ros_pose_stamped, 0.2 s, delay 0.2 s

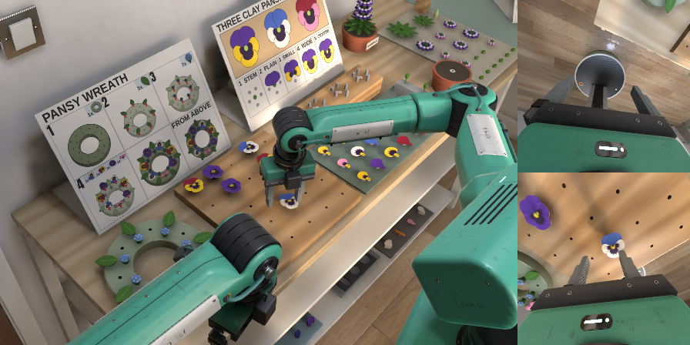R 501 -374 74, 1 1 -100, -67 -74 -1, 57. L 358 21 232, -1 0 -100, 0 -100 0, 110. Base. Camera 144 382 1019, 34 -60 -72, -85 -53 4
right_pose: {position: {x: 0.5007, y: -0.3738, z: 0.0742}, orientation: {x: -0.934, y: 0.358, z: -0.001, w: 0.006}}
right_gripper: {position: 0.0567}
left_pose: {position: {x: 0.3584, y: 0.0209, z: 0.2319}, orientation: {x: -1.000, y: 0.000, z: 0.004, w: 0.001}}
left_gripper: {position: 0.1100}
base: {forward: 0.0000, left: 0.0000, turn_left: 0.000}

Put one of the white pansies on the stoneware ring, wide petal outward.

right_pose: {position: {x: 0.4951, y: -0.3990, z: 0.0657}, orientation: {x: -0.950, y: 0.313, z: -0.001, w: 0.004}}
left_pose: {position: {x: 0.3586, y: 0.0212, z: 0.2318}, orientation: {x: -1.000, y: 0.000, z: 0.004, w: 0.001}}
